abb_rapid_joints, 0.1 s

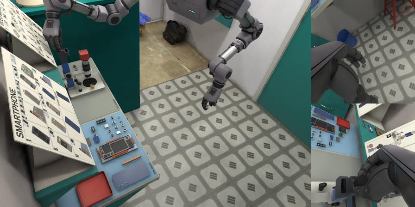R joints 43 24 79 48 -96 -41, 622 -375 1177, 0 -1 -100, 71 70 -1, 21, tips 15 29 125, 22 64 125, 5 65 126, -12 41 58, -27 39 53. L joints -58 7 127 -1 -52 0, 80 304 900, -34 10 -94, -94 7 34, 79, tips 15 0 124, 25 -93 125, 5 -94 126, -11 -40 66, -27 -38 59. Torso joints 640. Base. Camera 984 699 1857, -50 -47 -73, -72 69 5
T_ROB_R: MoveAbsJ [43.0,24.2,78.9,48.3,-96.3,-40.6], vmax, fine, tool0;
T_ROB_R: g_MoveTo 20.6;
T_ROB_R: Set_thumb [14.8,28.9,124.5];
T_ROB_R: Set_index [22.0,64.3,125.3];
T_ROB_R: Set_middle [5.0,64.8,125.7];
T_ROB_R: Set_ring [-11.6,41.0,58.1];
T_ROB_R: Set_little [-27.4,38.6,53.3];
T_ROB_L: MoveAbsJ [-57.9,6.7,126.7,-0.6,-51.8,-0.1], vmax, fine, tool0;
T_ROB_L: g_MoveTo 78.7;
T_ROB_L: Set_thumb [14.5,0.1,124.3];
T_ROB_L: Set_index [24.7,-93.4,125.5];
T_ROB_L: Set_middle [5.0,-93.7,125.6];
T_ROB_L: Set_ring [-11.3,-40.3,65.7];
T_ROB_L: Set_little [-27.1,-37.8,59.4];
Set_torso [640.2];
Set_base [0.0,0.0,0.0];

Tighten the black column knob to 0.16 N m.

T_ROB_R: MoveAbsJ [36.7,21.5,89.2,32.8,-90.7,-15.2], vmax, fine, tool0;
T_ROB_R: g_MoveTo 5.9;
T_ROB_R: Set_thumb [16.8,42.8,120.6];
T_ROB_R: Set_index [21.1,58.0,123.6];
T_ROB_R: Set_middle [5.0,57.5,123.0];
T_ROB_R: Set_ring [-11.4,41.2,57.7];
T_ROB_R: Set_little [-27.2,39.1,51.9];
T_ROB_L: MoveAbsJ [-57.9,6.7,126.7,-0.6,-51.7,-0.1], vmax, fine, tool0;
T_ROB_L: g_MoveTo 78.8;
T_ROB_L: Set_thumb [14.7,0.2,124.3];
T_ROB_L: Set_index [24.8,-94.0,125.4];
T_ROB_L: Set_middle [5.0,-93.9,125.6];
T_ROB_L: Set_ring [-11.6,-40.9,65.1];
T_ROB_L: Set_little [-27.1,-37.8,59.5];
Set_base [0.1,0.0,0.0];
